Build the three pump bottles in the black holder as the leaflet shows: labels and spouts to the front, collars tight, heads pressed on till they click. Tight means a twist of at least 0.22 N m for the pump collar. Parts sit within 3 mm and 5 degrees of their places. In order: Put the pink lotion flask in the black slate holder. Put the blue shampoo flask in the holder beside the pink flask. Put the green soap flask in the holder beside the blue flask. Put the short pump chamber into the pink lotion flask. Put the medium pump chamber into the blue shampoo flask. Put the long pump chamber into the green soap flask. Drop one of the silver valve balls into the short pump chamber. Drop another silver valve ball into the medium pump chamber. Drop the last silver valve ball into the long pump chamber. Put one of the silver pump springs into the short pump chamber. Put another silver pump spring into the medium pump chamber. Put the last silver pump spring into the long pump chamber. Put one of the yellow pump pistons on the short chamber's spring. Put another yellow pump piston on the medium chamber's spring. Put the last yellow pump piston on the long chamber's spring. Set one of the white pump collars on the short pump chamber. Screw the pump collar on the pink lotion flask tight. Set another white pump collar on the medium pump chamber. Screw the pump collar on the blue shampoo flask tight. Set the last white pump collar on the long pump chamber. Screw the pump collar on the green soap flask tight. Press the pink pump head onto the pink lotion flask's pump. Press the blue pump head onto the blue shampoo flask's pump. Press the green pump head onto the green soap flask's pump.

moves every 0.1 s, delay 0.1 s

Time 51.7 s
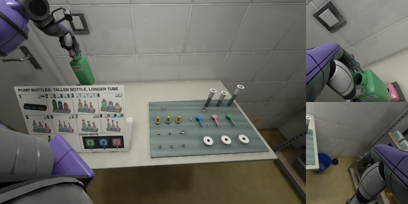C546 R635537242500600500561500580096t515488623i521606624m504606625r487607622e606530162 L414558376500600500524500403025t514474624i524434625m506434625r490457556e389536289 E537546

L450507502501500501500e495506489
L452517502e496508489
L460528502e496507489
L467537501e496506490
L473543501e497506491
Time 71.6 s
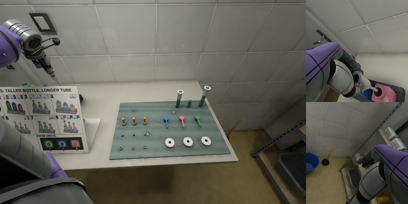C546 R635537242500600500561500580096t515488623i521606624m504606625r487607622e606530162 L376581379494600501571506430017t515471625i524440625m506439626r490459560e387530285 E537546

L500501500
L501504501498500502500
L501509502497500503500
L501517502e502504505
L500524501500500501500e501506503
L500526500
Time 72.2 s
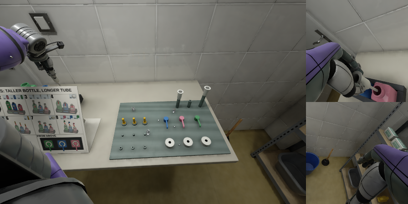C546 R636537242500600500560500580096t515488623i521606624m504606625r487607622e606530162 L376585379491600498571505430017t515471625i524439625m506439626r490459560e388531287 E537546

L500526499
L500522500
L500519500500501500500
L500517500500507500500
L500514500500514500500
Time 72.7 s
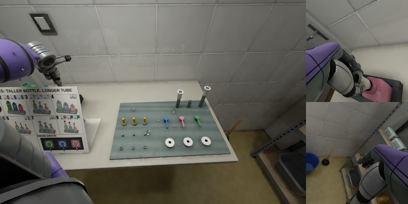C546 R636537242500600500560500580096t515488623i521606624m504606625r487607622e606530162 L376598379490600499571506430017t515471625i524439625m506439626r490459560e389532289 E537546

L500512499500516500500
L500510499500516500500
L500506499500512500500
L500503500500507500500
L500502500
